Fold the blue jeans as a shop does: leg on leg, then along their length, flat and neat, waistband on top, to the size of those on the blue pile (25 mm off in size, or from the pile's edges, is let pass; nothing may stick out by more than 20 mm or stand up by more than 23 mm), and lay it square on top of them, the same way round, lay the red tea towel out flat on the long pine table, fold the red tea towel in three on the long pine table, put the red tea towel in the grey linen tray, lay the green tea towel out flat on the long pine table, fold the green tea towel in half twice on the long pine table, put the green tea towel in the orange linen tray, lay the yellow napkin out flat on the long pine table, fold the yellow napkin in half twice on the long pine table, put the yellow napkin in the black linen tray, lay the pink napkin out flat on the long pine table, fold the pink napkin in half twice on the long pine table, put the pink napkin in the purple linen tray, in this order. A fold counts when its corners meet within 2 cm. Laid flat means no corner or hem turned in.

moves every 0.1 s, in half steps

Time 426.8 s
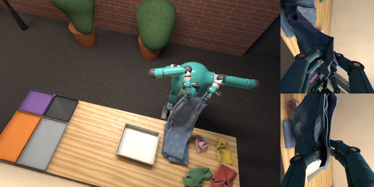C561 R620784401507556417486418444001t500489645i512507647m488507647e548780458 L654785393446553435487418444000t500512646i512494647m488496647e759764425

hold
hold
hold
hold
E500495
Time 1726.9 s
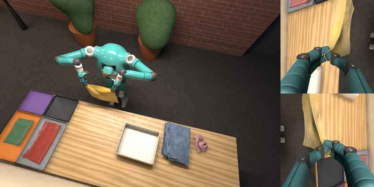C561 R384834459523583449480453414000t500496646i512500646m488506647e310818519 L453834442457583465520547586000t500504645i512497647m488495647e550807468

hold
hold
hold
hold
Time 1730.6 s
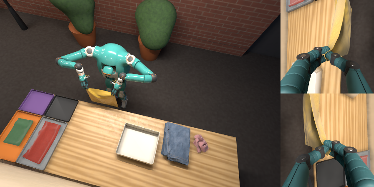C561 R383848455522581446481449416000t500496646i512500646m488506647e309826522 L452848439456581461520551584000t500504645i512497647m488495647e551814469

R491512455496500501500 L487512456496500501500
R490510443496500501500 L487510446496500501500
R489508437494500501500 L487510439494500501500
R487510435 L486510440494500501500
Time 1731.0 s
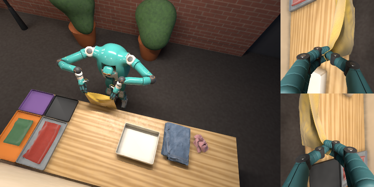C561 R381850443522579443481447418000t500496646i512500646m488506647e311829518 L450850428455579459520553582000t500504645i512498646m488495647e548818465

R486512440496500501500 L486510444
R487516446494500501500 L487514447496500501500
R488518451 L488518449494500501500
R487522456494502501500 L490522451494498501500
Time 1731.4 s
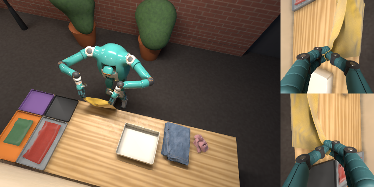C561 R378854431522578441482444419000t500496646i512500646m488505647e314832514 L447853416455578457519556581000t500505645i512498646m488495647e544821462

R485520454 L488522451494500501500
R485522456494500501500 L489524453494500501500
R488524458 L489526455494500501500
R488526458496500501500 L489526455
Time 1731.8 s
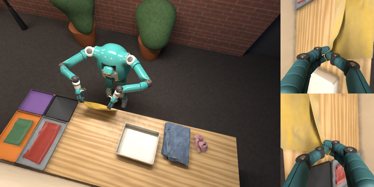C561 R375859422521576438482441421000t500496646i512500646m488505647e316835512 L444858405454576454519559578000t500505645i512498646m488495647e540826460

R487526454494500501500 L489526453496500501500
R487526456494500501500 L489526453494500501500
R487524456494500501500e515522486 L487528454494500501500
R489522455494500499500 L487526456494500501500
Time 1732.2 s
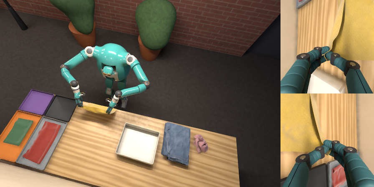C561 R373864412520574436483438423000t500496646i512500646m488505647e319839508 L442864395453574452518562577000t500505645i512498646m488495647e535830457

R489526455494500501500 L489524455494498501500
R492524457494500501500 L491522455494498501500
R494524458494502501500 L490526457494500501500
R495524462 L489524464494500501500
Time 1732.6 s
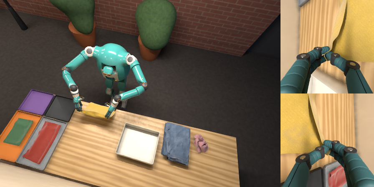C561 R371869402519572433483435426000t500496646i512500646m488505647e323842505 L439870385453572449518565574000t500505645i512498646m488495647e530833455

R494520468496500501500 L491520471494500501500
R495514479496500501500 L495514479
R495512489 L497510486
R497506495498500500500 L498504492498500500500
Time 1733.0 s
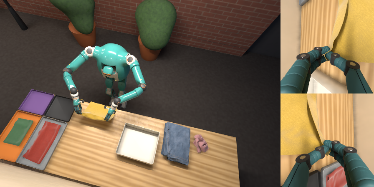C561 R370873397519570431483434427000t500496646i512500646m488505647e325844503 L438873380453570447517566573000t500504645i512498646m488495647e527835455

L500500498
hold
hold
hold
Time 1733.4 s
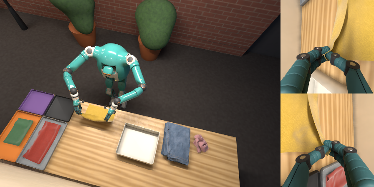C561 R369873397519570431483433428000t500496646i512500646m488505647e325844503 L438873380453570447517567572000t500504645i512498646m488495647e527836455

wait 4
R501500496 L499500496
R500500490 L498500490
R496500482 L496500484
R494500477 L498500482
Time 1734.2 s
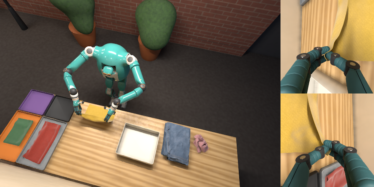C561 R369873395519570431483433427000t500496646i512500646m488505647e326844502 L438873378452570447517567572000t500504645i512498646m488495647e525836454

R496500474 L497498480
R496500476 L498498482
R496500482 L497500486
R497498488 L498500490
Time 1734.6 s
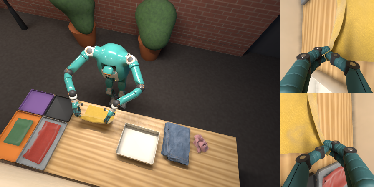C561 R368873390519570431483433427000t500496646i512500646m488505647e329843499 L437873375452570447517567572000t500504645i512498646m488495647e523835453

hold
hold
hold
hold
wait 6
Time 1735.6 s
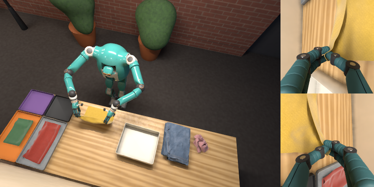C561 R368873389519570431483433428000t500496646i512500646m488505647e330843498 L437873374453570447517567572000t500504645i512498646m488495647e522835453

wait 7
R501502504 L501502504
R503502512 L503502512
R505504519 L505504519
R507504527 L508506527502500500500
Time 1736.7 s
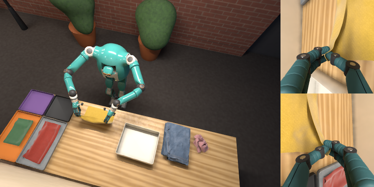C561 R369874391519570431483433428000t500496646i512500646m488505647e328843500 L437873376452570446517567572000t500504645i512498646m488495647e524836454

R508506535502500500500 L510510533
R509510539 L509510537
R512514540 L509512539
R509518539502500500500 L511514538502500500500
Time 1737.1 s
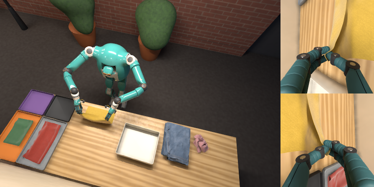C561 R370876399519570432483434427000t500496646i512500646m488505647e324845505 L439876384453570447517566573000t500504645i512498646m488495647e530837456

R508518535e489518521 L510516535
R508520533502500500500 L509520531502500500500
R508524533 L507524529
R507526531502500500500 L507526527
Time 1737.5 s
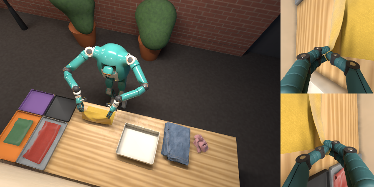C561 R372880407519571432483434426000t500496646i512500646m488505647e322848509 L442880391453571448517565574000t500504645i512498646m488495647e534838458

R509530531 L507528527502500500500
R509532529 L508532527
R507534529502500500500 L508534527
R505532530 L507536527
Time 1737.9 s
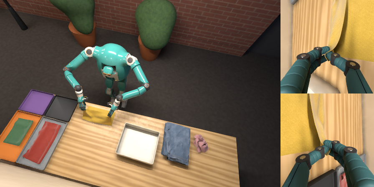C561 R374887414519572433483435426000t500496646i512500646m488505647e320852514 L443887397453572448517565574000t500504645i512498646m488495647e537842461

R507530529502500500500 L505532528502500500500
R507530531 L505530528
R509530529502500500500 L505530530502500500500
R508532527504500499500 L507532531504502499500
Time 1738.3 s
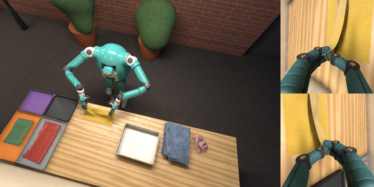C561 R375894420519573434482436425000t500496646i512500646m488505647e319855518 L444893403453572449518564575000t500504645i512498646m488495647e540845463

R508530525 L507528529
R506530525502500500500 L508526527502500500500
R506526523502500500500 L508524525
R505520521 L507520519502500500500
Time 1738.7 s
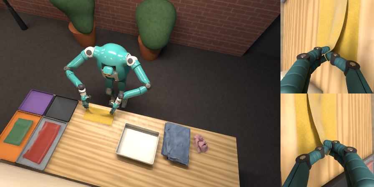C561 R377900426520574435482438424000t500496646i512500646m488505647e318858521 L446899409453573451518562576000t500504645i512498646m488495647e542848466

R504514518502500500500 L504516516502500500500
R501510512 L500514510
R499506504
L500502502
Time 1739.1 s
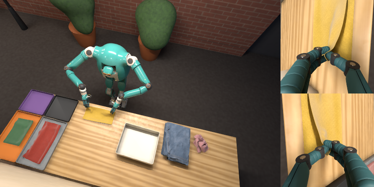C561 R377902428520574436482438423000t500496646i512500646m488505647e318859523 L446902412454574451518562576000t500504645i512498646m488495647e543850467

hold
hold
hold
R501502504 L501504504
R501506506 L502508508
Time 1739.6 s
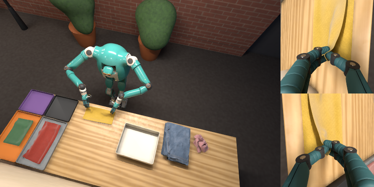C561 R378903428520574436482439423000t500496646i512500646m488505647e318860523 L446902412454574451518562576000t500504645i512498646m488495647e543850467

R502512510 L503514512
R503518512 L503516514
R501520514 L503518514
R501518512 L503518512
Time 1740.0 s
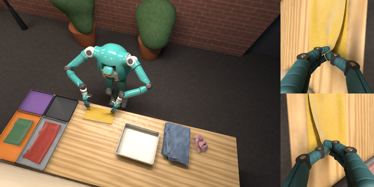C561 R378906431520574436482439423000t500496646i512500646m488505647e318861525 L447906415454574451518562577000t500504645i512498646m488495647e544852469

R500520510 L502520510
R502520508 L502520510
R502520508 L502522508
R503520505 L502520508
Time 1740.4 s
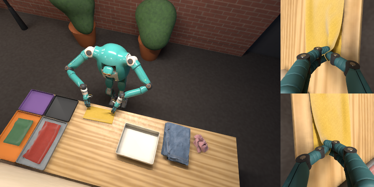C561 R378910433520574436482439423000t500496646i512500646m488505647e318863527 L448910417454574451518562577000t500504645i512498646m488495647e544855471

R503516505 L501516506
R503510503 L501512504
R500506500
hold
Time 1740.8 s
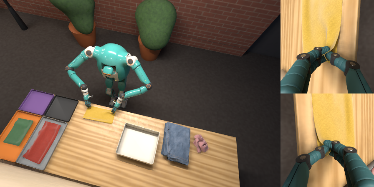C561 R379913433520574436482439423000t500496646i512500646m488505647e319865528 L448912418454574451518562576000t500504645i512498646m488495647e544856471

R500500500
hold
R500498498t500526483i500483490m500478488 Lt500475484i500520489m500522488
R498494492t500516489i500492494m500487492 L498494492t500485490i500510493m500513492
R495488487t500495497i500510500m500505498 L496488484t500505498i500492499m500495498
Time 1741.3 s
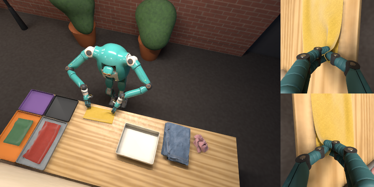C561 R378912432520574436482439423000t500496645i512500645m488506647e319865527 L448912417454574451518562576000t500505645i512497646m488495647e544856471

R494488485t500486499i500516500m500518499 L496488484t500519500i500481500m500482499
R495494489t500477501i500526502m500520501 L495492489t500522501i500478501m500480500
R500498498t500477502i500524502m500517501 L497498497t500518501i500482501
R501500506t500489501i500512501m500507501 L499502506t500507500i500491500m500492500
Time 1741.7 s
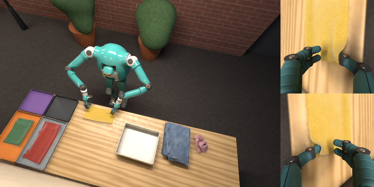C561 R378911431520574436482439423033t500474646i512525647m488524647e319863526 L447910415454574451518562576033t500526645i512476646m488476646e543855470

R503502512i500503500m500502500 L501504514i500498500m500498500
R504500518t500502500e499508515 L504502518
R505500519 L507500519
R505500521 L505498521
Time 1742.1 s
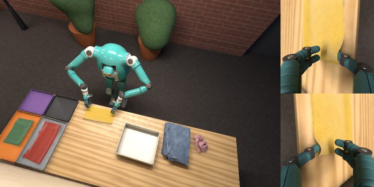C561 R379911434520574436482438423034t500474646i512525646m488525647e319864529 L448911419454574451518562576034t500526645i512476646m488475646e544855471

R506496523 L506496525
R508490523 L506490525
R506486523 L508486525
R506488523 L508488523
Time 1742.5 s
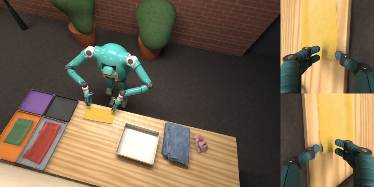C561 R380909440520574436482438423034t500474646i512525646m488525647e317864531 L449909424454574451518562576034t500526645i512476646m488475646e547855473

R504494516 L505494513
L501498504
R500500500 L500500500
hold
R500498498t500496500i500504500m500504500 Lt500505500i500495500m500495500
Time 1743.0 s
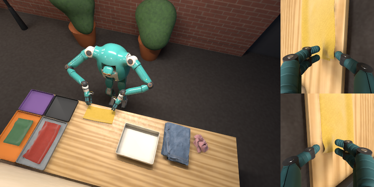C561 R380908441520574436482439423034t500474646i512525646m488525647e317864532 L450908425454574451518562576034t500526645i512476646m488475646e548854474

R499494494t500487500i500512500m500512500 L497496495502500500500t500513500i500486500m500486500
R500490490502500500500t500484500i500515500m500515500 L493492489t500515500i500484500m500484500
R500488482504500499500i500512500m500512500 L490486482504500499500
R502484473504500499500 L488484476504500499500
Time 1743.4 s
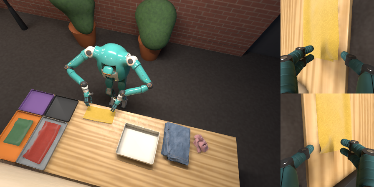C561 R380906438520575437482440422063t500459646i512539647m488539647e317863530 L448906423454575453519560578063t500541645i512461646m488460646e547853472

R500482465504500499500 L485482471504500499500
R498484459505500497500 L484486467506500499500
R497492453506500499500m500501500 L481490465506500499500
R497498451506500499500 L481494463506500499500
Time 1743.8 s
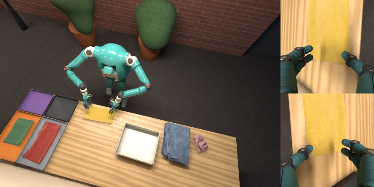C561 R380903429521577440481443420065t500458646i512540647m488540647e319860522 L444903415455577456519557580065t500542645i512459646m488459646e542850467

R497502451506498499500 L479500462506500499500
R497502451504500499500 L480502460504500499500
R498504457504500499500 L482504461504500499500
R498506466504500499500 L488506466504500499500
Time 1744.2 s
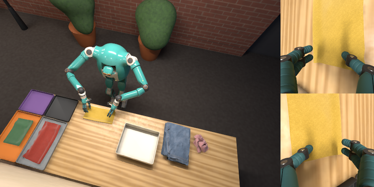C561 R379904419522579443481446418065t500458646i512541647m488541647e323858514 L440904407455579459520554582065t500542645i512459646m488459646e535849462

R498512474 L492514475
R496522482 L496524484
R498522490 L498524492
R499518496500500500500 L501518496500500500500
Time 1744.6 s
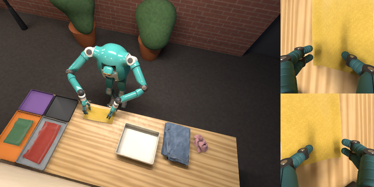C561 R379908416522580444481447417065t500458646i512541647m488541647e326859512 L440908404455580459520553582065t500542645i512459646m488459646e532851461

R500510498 L500510498
hold
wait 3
R500502500 L500502500
R500504500
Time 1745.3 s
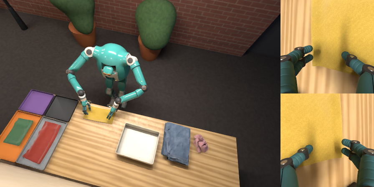C561 R379909415522580444481447417065t500458646i512541647m488541647e326860512 L440909404455580459520553582065t500542645i512459646m488459646e531851461

L498504500
R502504500 L498504500
hold
L500502500
